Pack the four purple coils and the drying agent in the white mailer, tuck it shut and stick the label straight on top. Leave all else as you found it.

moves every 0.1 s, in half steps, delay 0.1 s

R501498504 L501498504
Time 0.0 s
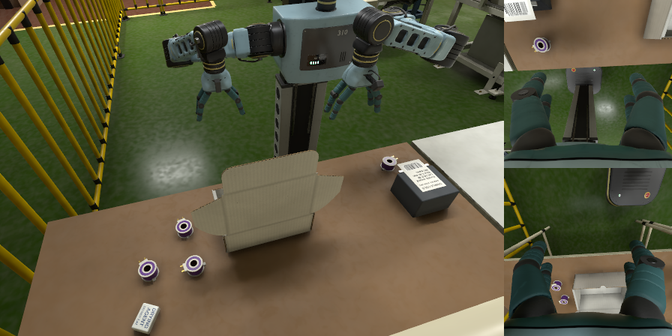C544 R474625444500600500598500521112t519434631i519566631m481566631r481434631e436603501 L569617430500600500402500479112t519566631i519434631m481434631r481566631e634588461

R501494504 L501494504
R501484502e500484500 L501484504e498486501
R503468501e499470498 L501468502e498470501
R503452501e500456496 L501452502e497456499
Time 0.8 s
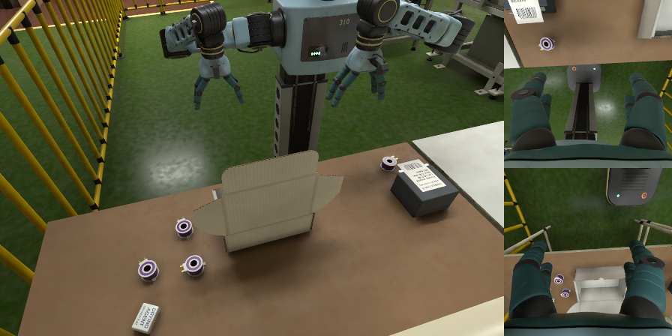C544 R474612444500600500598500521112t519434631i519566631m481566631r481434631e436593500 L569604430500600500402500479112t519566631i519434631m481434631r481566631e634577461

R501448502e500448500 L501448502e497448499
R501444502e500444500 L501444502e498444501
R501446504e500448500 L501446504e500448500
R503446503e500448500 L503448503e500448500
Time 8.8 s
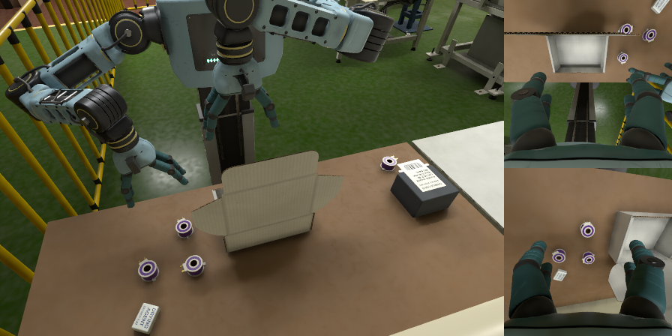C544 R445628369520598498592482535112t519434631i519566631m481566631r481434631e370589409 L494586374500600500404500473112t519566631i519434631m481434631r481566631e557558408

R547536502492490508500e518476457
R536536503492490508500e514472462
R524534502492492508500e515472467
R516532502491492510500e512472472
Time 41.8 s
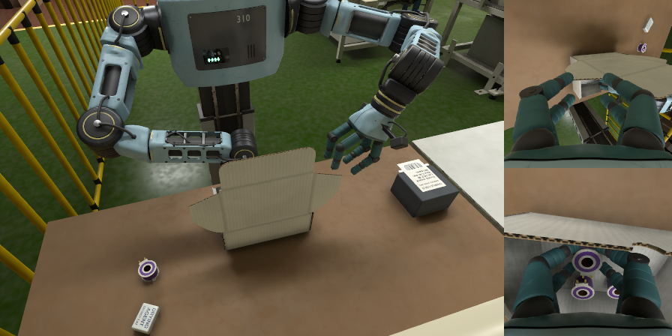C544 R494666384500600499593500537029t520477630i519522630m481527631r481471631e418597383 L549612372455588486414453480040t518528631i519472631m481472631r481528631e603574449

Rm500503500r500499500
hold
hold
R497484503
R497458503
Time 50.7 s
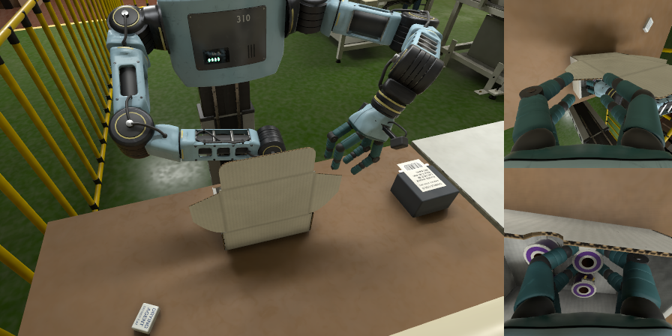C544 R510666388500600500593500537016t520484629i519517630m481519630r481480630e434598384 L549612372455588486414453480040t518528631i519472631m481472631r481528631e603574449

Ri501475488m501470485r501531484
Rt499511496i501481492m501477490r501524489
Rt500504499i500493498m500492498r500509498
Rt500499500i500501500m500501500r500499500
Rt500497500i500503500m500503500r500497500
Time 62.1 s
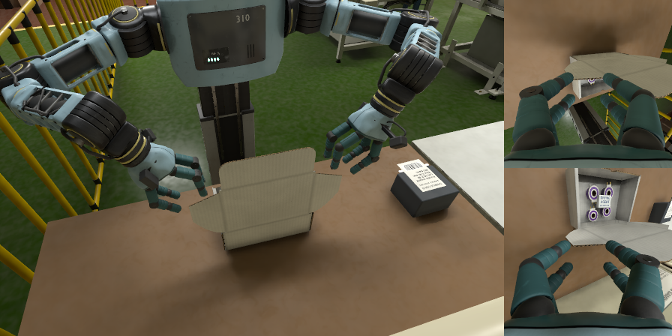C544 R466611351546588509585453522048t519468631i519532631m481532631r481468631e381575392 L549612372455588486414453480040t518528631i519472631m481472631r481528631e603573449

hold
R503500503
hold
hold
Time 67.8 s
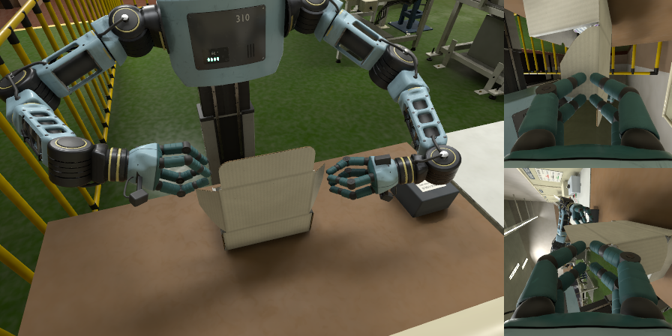C544 R474601354591534521468594488004t518490631i519510631m481510631r481490631e374582401 L547627372404528508490495401004t518510631i519490631m481490631r481510631e593592441

hold
L501498502
hold
hold
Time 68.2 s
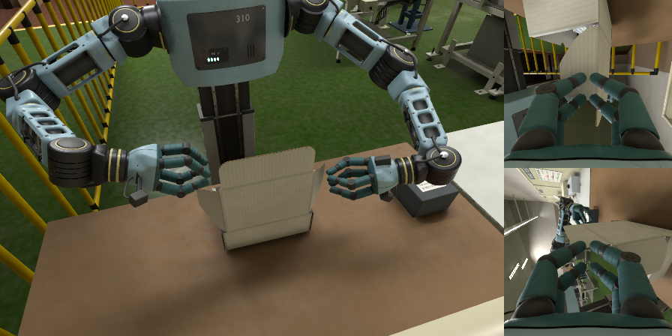C544 R474601354591534521468594488004t518490631i519510631m481510631r481490631e374582401 L547627371404528508490495401004t518510631i519490631m481490631r481510631e593592441

hold
R521508506e509502488 L499500502
R543516511
R558520515
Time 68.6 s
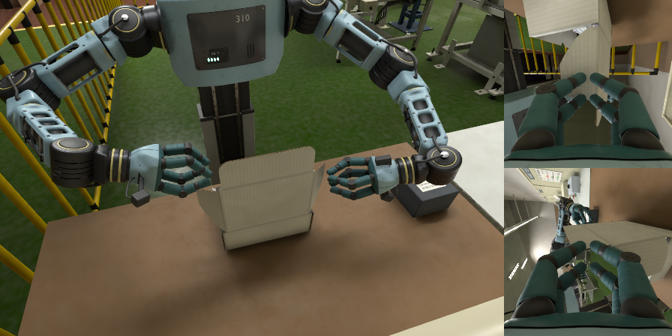C544 R477602355591534521468594488004t518490631i519510631m481510631r481490631e375583400 L547627371404528508490495401004t518510631i519490631m481490631r481510631e593592441

R558520515494498498500
R541516515475492493500
R523510514451486489500
R507504514431482486500
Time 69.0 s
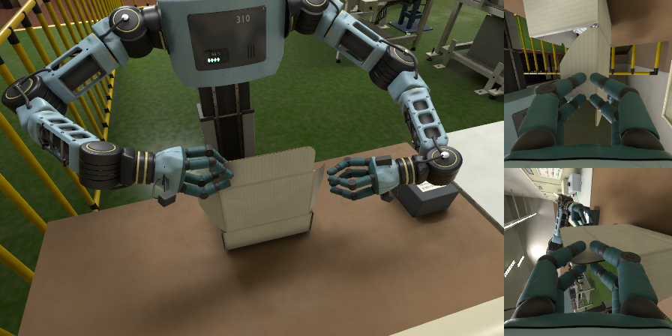C544 R485605357592534521471592475004t518490631i519510631m481510631r481490631e378586398 L547627371404528508490495401004t518510631i519490631m481490631r481510631e593592441

R498502514420482483500
R494506521416486482500
R493510527416492482500
R494512531416496480500
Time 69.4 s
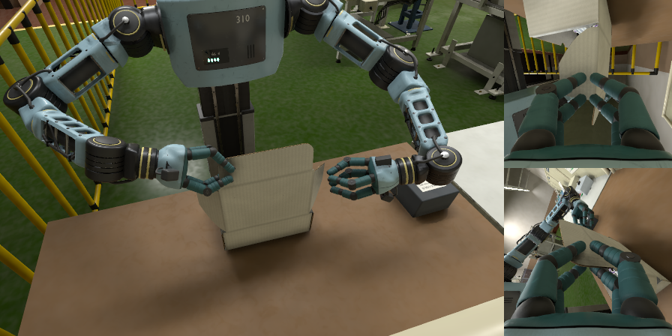C544 R485606359594533513484572433004t518489631i519510631m481509630r481490631e375587402 L547627371404528508490495401004t518510631i519490631m481490631r481510631e593592441

R494516531416498480500e467500545
R492520529416500480500
R493522527416500480500m500503501
R492526523416500480500t500499500
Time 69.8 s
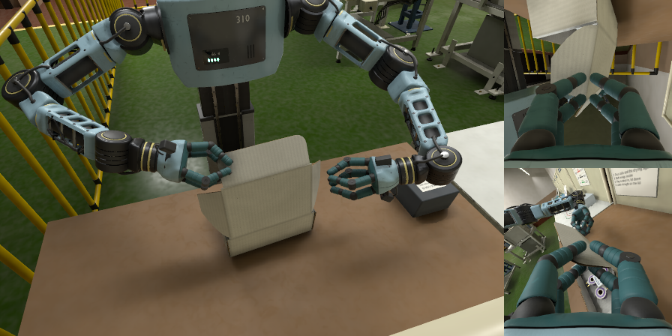C544 R484608364597524499491534406003t519491631i519510631m481508630r481490631e369588410 L547627371404528508490495401004t518510631i519490631m481490631r481510631e593592441

R495528519416500480500m500504502
R498532516416500480500m500505502e513582561
R499534512416500480500e527598569
R500534508424502482500e538600568
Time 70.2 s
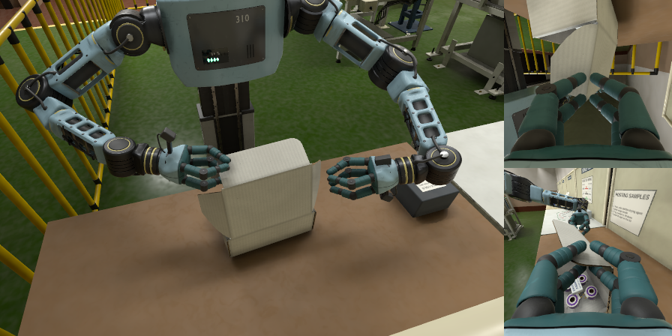C544 R483613367599509492493487401003t519491630i519510631m481509631r481490631e370599420 L547627371404528508490495401004t518510631i519490631m481490631r481510631e593592440

R500530506434502484500m500504501
R501520504463502490500t499498501
R501510502495502495500
R504496501537502500500m500499500
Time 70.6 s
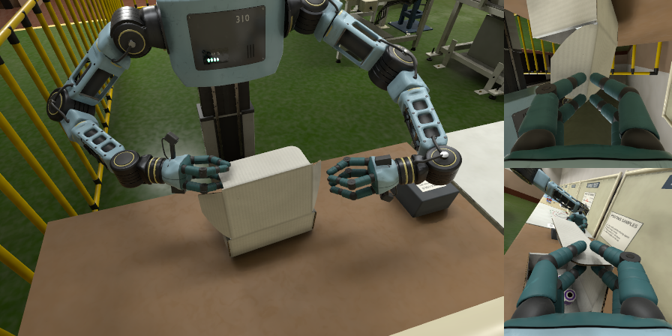C544 R483616367599499489490463408004t518490631i519510631m481513632r481490631e375609427 L547627371404528508490495401004t518510631i519490631m481490631r481510631e593592440

R502488501572502503500t500498501e482464473
R502482499594502504500m500498499
R496480499598502505500m500498499
R473478501579502507500e468438479
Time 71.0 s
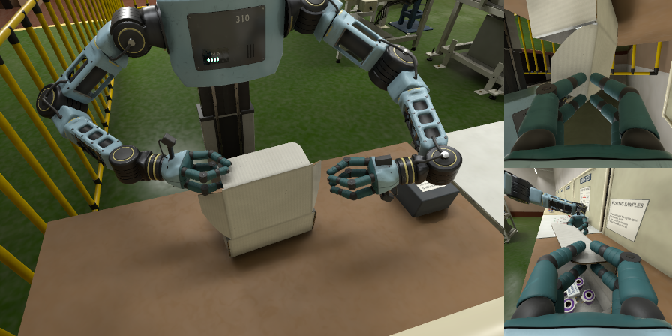C544 R483614367599507490489509401005t518489631i519510631m481511631r481490631e371601422 L547627371404528508490495401004t518510631i519490631m481490631r481510631e593592440

R444478502552500506500e467446508
R422484498529492508500e473464524
R412494489510482509500e487484519
R407514469488464513500t500501500e509512488
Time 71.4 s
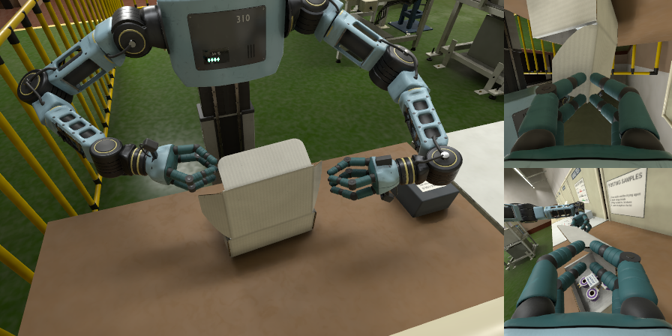C544 R472611366599514495491532406005t518489632i519510631m481510631r481490631e366593424 L547627371404528508490495401004t518510631i519490631m481490631r481510631e593592441

R406534450471446517500
R430550438459432514500t500501499
R467558439456424509500
R522562448456420501500
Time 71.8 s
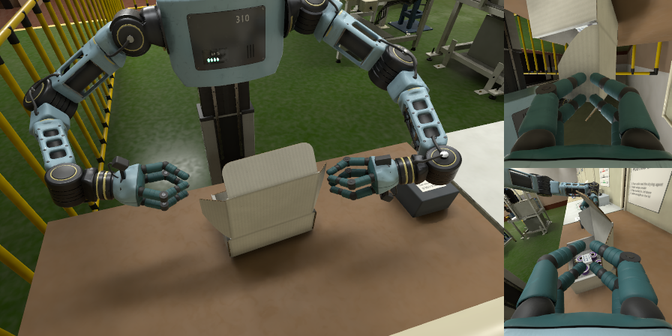C544 R459619357594523525522513403004t518490631i519510631m481510631r481490631e375601413 L547627371404528508490495401004t518510631i519490631m481490631r481510631e593592440

R564560461460422495500e658530364
R566540478472442497500
R543518493
R516504502492488500500
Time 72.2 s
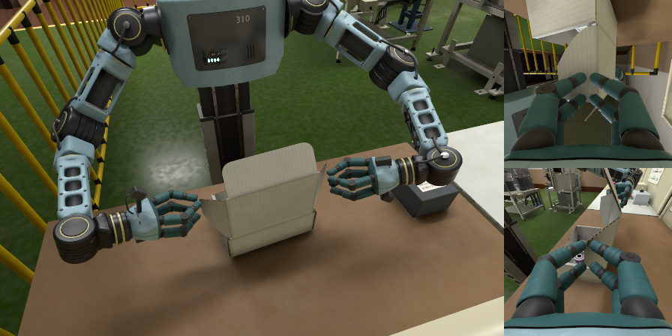C544 R468627352581527552555497417004t519489631i519510631m481510631r481490631e396605396 L548627371404528508490495401004t518510631i519490631m481490631r481510631e593592441

hold
hold
hold
hold
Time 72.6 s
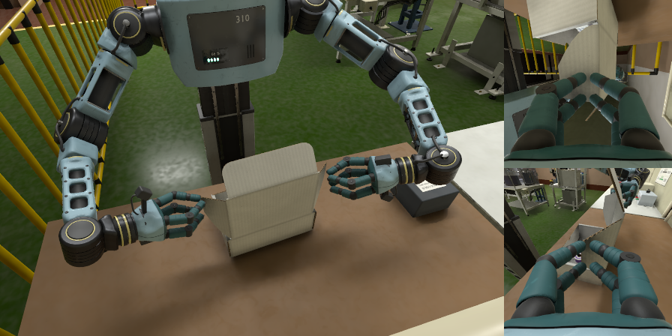C544 R468627352580528553556495417004t518490631i519510631m481510631r481490631e397605395 L547627371404528508490495401004t518510631i519490631m481490631r481510631e593592441

R521500497499496502500t500495500i500505500m500506500r500494500 L483500502502494501500t500505500i500495500m500495500r500505500
R541500494501492502500t500480500i500517500m500518500r500483500 L462498502502488501500t500517500i500483500m500483500r500517500
R556500492502488501500t500478499i500517500r500483500 L449500505502484501500t500517500i500483500m500483500r500517500
R557500495502488501500t500482499r500488500 L448502507498486501500m500486500
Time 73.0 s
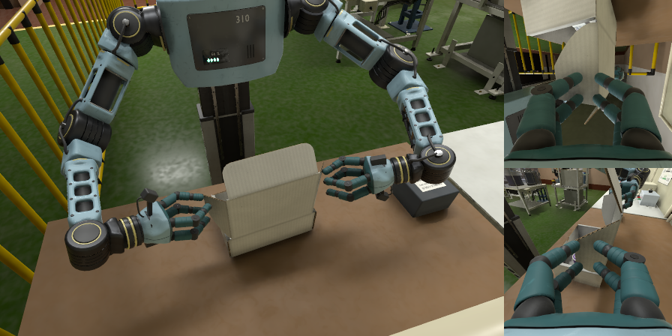C544 R473627351578528556559496420034t518472631i519522631m481523631r481478631e402605392 L542627371404528504495496400030t518524631i519478631m481479631r481522631e594593443

R554500500500490500500t500491499 L455504515488490497500m500490500
R545500510496492501500t500498499 L461506523479494494500m500492500
R532504521486496496500t500503500 L471510530470498490500
R518506534475498493500t500510499i500483495m500483495r500517495 L479514534462500488500
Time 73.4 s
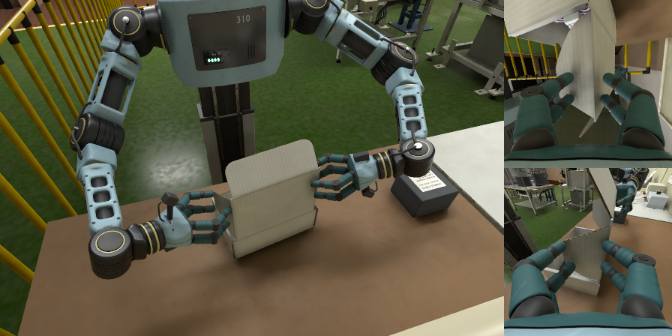C544 R481628351575528560564494423048t518463630i519527631m481528631r481472631e409605389 L536629374405531496499486401040t518528631i519472631m481468631r481528631e597593450

R502510540466500489500t500524495i500464485m500464485r500536485 L484516537457500484500
R493514542462500486500t500537488i500451470m500454471r500546471 L486518538457500484500m500502500
R490518539459500485500t500535489i500453473m500470481r500530481 L488522536457500484500m500503500
R488520536457500484500t500530492i500458479m500485491r500515491 L489524534457500484500m500504500
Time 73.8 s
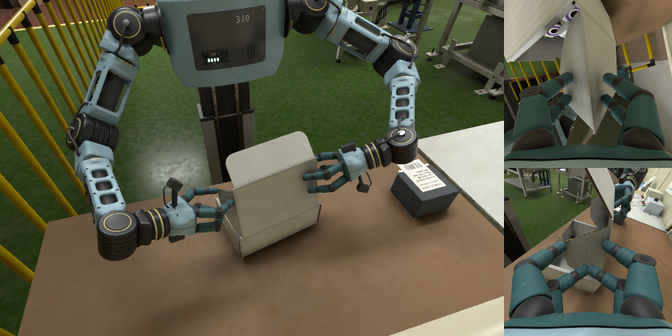C544 R481630357577534553562473427048t518463630i519527631m481505624r481495624e400608396 L533632379408537488497462407041t518528631i519472631m481467631r481529631e601592458

R489522534456500486500t500524496i500465486m500492497r500508497e448508540 L489526534455500484500m500504500
R489522534456500486500t500520497i500470489m500496499r500504499 L489528532455500484500m500505500e512488540
R488528536456498486500t500515498i500473491m500500501r500500501 L487530532454500486500
R488532536454498486500t500509499i500476493m500504502r500495502 L485534531457500484500m500504500r500494499
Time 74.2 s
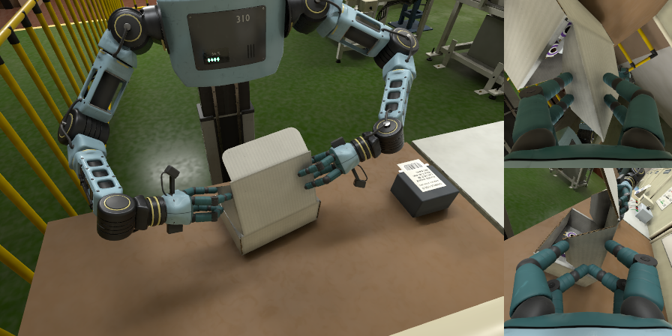C544 R479632362581539543558450436049t519468630i519534632m481507625r481494625e392609403 L532636384412541477493439421042t518528631i519471631m481471631r481535632e603590466

R488538536454498486500t500504500i500478495m500508503r500492503 L486536529457502484500r500490499
R490530530455500484500t500495502i500503502m500512504r500488504 L492534529459502485500i500503500m500501500r500487499
R490530528455500484500t500493501i500509503r500490503 L519526530468502487500m500499500r500482499
R488530524458500487500t500502500i500511503m500509502r500491502 L549518532i500504499r500478498
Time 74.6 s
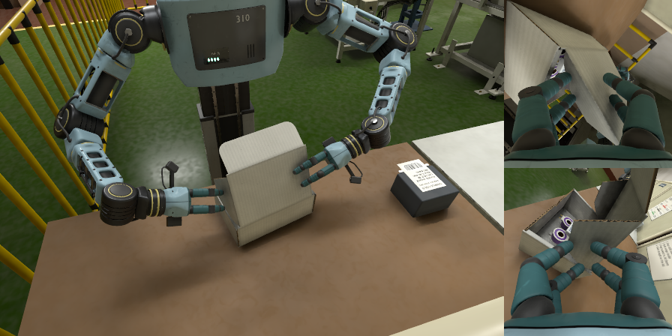C544 R477639367585542533553430452028t519470631i519514628m481517629r481483629e385611411 L532641389415542467487424437043t518528631i519469631m481473631r481541632e604589473

R467522508470500490500t500502500i500515503m500511502r500489502 L570512519490504491500i500505499r500476497
R440510490481498495500i500513503 L576512495491506487500r500478496
R429492479484492500500i500507502 L567516450489510478500i500504499r500479496
R436472475478482505500 L557522403488516468500r500478496
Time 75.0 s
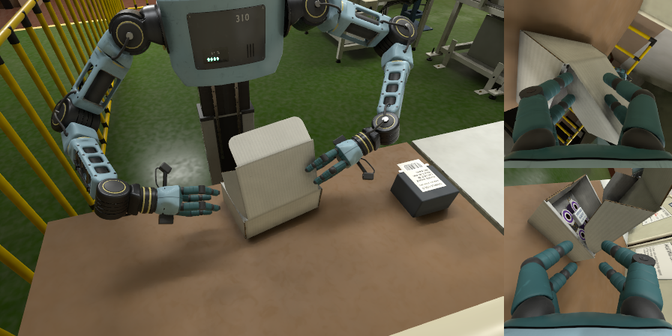C544 R469641367586543527550421464040t519472631i519528631m481526631r481474631e380610416 L542643389417545467481421442039t518528631i519473631m481472631r481533631e604588474

R463438476460464510500m500502500 L547526372486520459500i500502500r500478496
R489410478444448516500r500499500 L536530358485520455500r500478495
R507388481432436521500 L515534367484522452500i500497501r500477495
R517382484428432522500 L488540383484522452500i500493502r500476495
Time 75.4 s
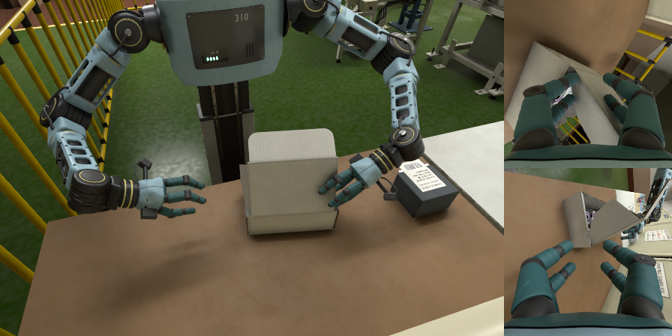C544 R464628364575558533560420502040t519472631i519528631m481528631r481472631e381604408 L548646368424559473458424451030t518528631i519482629m481472631r481533631e599594455

R526388488430428521500 L451546404484526452500i500489503r500475495
R537402493435424520500 L421556417481526447500i500486503r500475495
R554424498443420518500e580456410 L392570425476524442500i500483503r500475495
R570444502452414518500e587438407 L377580434469522438500i500481503
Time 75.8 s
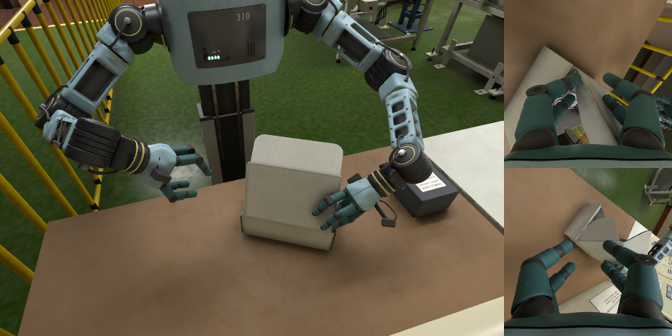C544 R470611364551579534555440558040t519472631i519529631m481528631r481472631e391597393 L539646354427567486443429458031t518528631i519482629m481472631r481526630e587595435

R480524490516522494500e477510525 L511506505501498498500i500481503r500479495
Li500477504r500480495
Li500475504r500480495
R481508503 Li500473504r500483495
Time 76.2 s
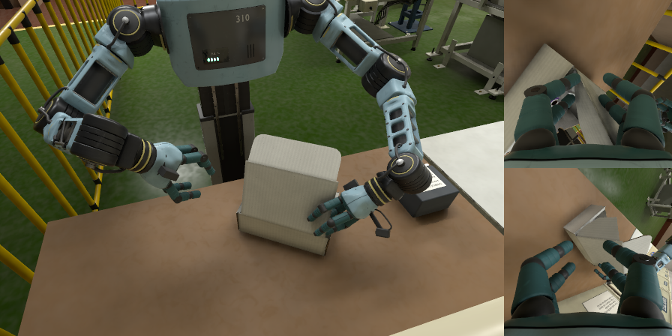C544 R467614362556576534558435550040t519472631i519528631m481528631r481472631e388598396 L538646354427567488444430455033t518528631i519480629m481472631r481522631e587595435

Li500474503
Li500474503r500488496
Li500473502r500489496
Li500472502m500502500r500490496
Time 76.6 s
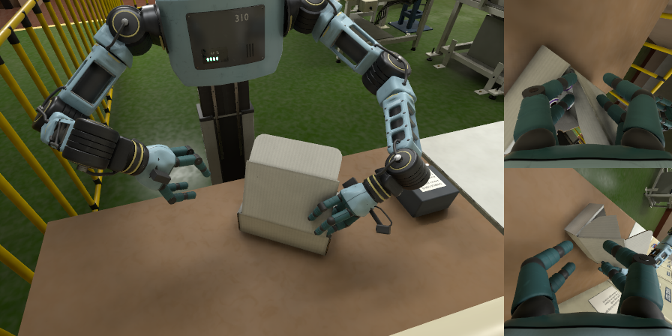C544 R467614363556575534558434548040t519472631i519528631m481528631r481472631e387598397 L539645354427567486444430456035t518528631i519478630m481471631r481521631e588594436

Li500471502r500492497
R505504505504506501500t500492500i500507499m500507500r500492500 L507508504t500506500i500463500m500495500r500499498
R509522519516532502500t500485500i500515499m500515500r500485500 L513498506t500515500i500451496m500484500r500512500
R514542535530560504500 L521486506i500447493m500483499r500516500
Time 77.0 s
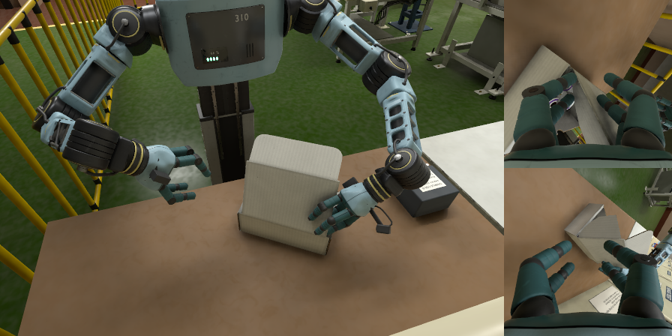C544 R468615363558574533561433543054t519464631i519534631m481534631r481466631e386599398 L539645354427567486444430457044t518535631i519475630m481466631r481524630e588594436

R514558547542580505500i500509500 L539476502i500446491m500490500r500518500
R515562552547586504500 L555470496i500450489r500515500
R517564552547588502500 L567466489i500457488r500512500
R519564553548588500500 L574464485501498498500i500467488m500501500r500509500
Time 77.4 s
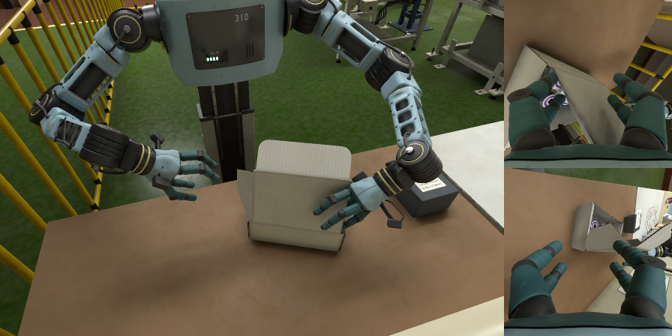C544 R470625371569570520572431492070t519457631i519543631m481543631r481458631e376600410 L546639354427567486443429458086t518543631i519441629m481455631r481543631e590592437

R521564553551586497500 L574464485502496499500i500479491r500502500
R519562555553584494500 L571468490507494496500i500493496r500498500
R516564556556582490500 L562480500521488491500i500502500m500504500
R514566556558580484500 L557496513537480485500i500514505m500505500
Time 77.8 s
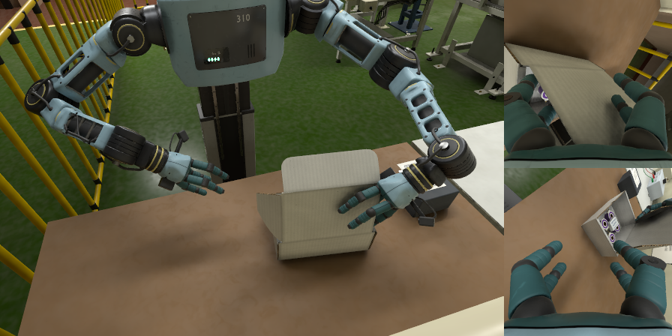C544 R474636379576564504553441440070t519457631i519543631m481543631r481457631e369598421 L559635351429569487444432453100t518543631i519427624m481454631r481544631e590588434

R515568554560576479500 L552514522553470481500i500525507
R515570552561574475500 L550526528561464479500i500525506m500504500r500499501
R517570552561574473500 L550532530568462477500i500518503m500503500
R519568553560574470500 L551534532568462477500i500510501
